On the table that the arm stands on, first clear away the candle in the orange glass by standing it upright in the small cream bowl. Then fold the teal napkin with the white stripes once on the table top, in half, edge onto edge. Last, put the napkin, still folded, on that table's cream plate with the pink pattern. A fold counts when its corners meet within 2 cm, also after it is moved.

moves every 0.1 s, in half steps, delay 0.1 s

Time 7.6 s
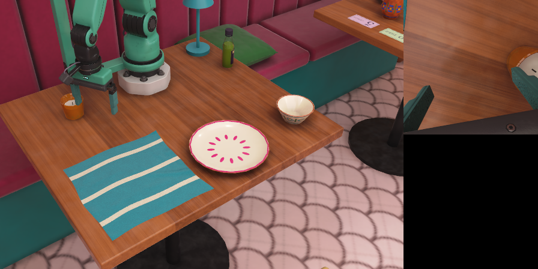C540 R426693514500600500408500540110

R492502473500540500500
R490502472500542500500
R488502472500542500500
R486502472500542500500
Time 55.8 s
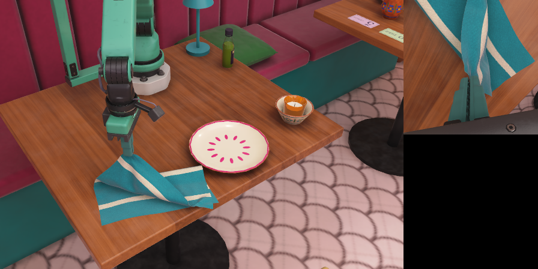C540 R458680451500600500484500401001

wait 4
R494508485
R488518468500502500500
R481532447
R475544430500504500500
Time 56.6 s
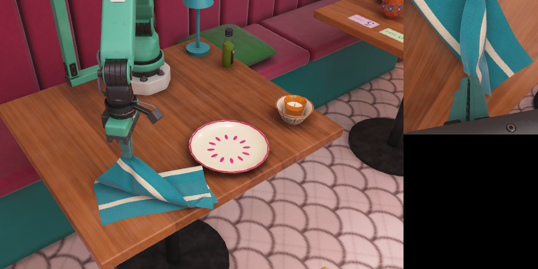C540 R457681449500600500484500401001

R472552420
R471558417498504500500
R473564418498504500500
R472568422
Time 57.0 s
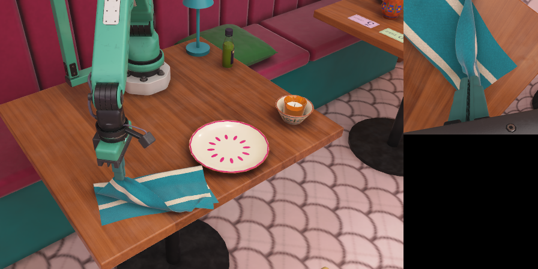C540 R453689437500600500482500402001

R475566430500504500500
R478562441
R484552453
R488540468
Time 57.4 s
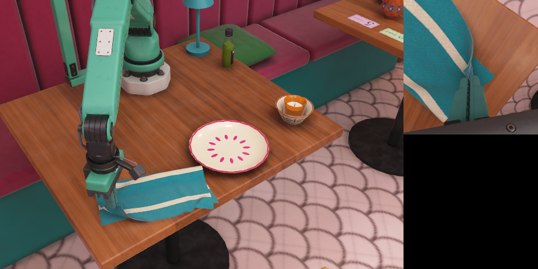C540 R449700425500600501480501402001

R489524490498496500500
R490512513498492500500
R490506529498486500500
R491502537500484500500
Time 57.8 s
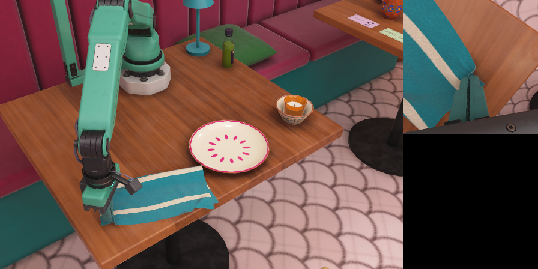C540 R447705422500600500481500402001

R492500541500480500500
R494500544500480500500
R496500544500480500500
R496500542500482500500
